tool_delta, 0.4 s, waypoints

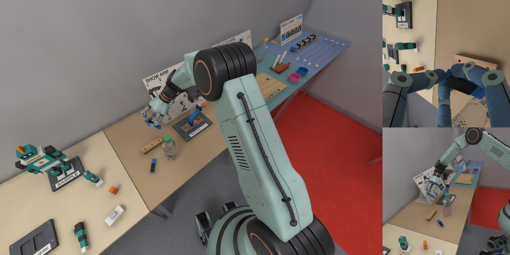R -211 589 451, -60 75 -27, 76 64 9, 13, tips 0 -9 142, 17 6 145, -15 5 145. Base. Camera 780, 0 82 58, 100 0 0

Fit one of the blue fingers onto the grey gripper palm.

R504460405541523514487t500500500i474497486m528499485 B500500500
